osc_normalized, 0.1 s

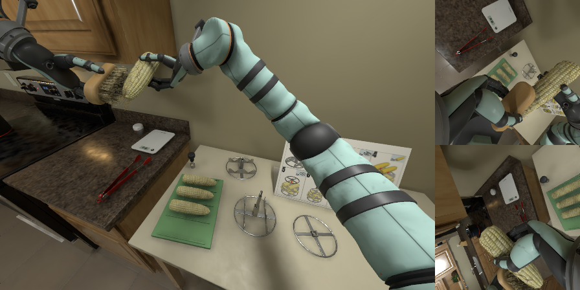R 546 140 1378, 10 98 18, 34 14 -93, 34, tips 14 15 104, 18 61 105, 4 62 105. L 464 206 1365, -9 -97 -21, -30 -17 94, 37, tips 12 -13 104, 17 -63 105, 3 -63 105. Base. Camera 121 -6 1445, 80 -7 -60, -8 -100 1

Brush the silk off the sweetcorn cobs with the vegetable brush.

[0.000, 0.000, 0.000, 0.000, 0.000, 0.000, 0.54, 0.000, 0.000, 0.000, 0.000, 0.000, 0.000, 0.000, 0.000, 0.000, 0.041, 0.001, -0.002, -0.068, 0.009, -0.013, 0.44, 0.000, 0.000, 0.000, 0.000, 0.000, 0.000, 0.000, 0.000, 0.000, 0.000, 0.000, 0.000]
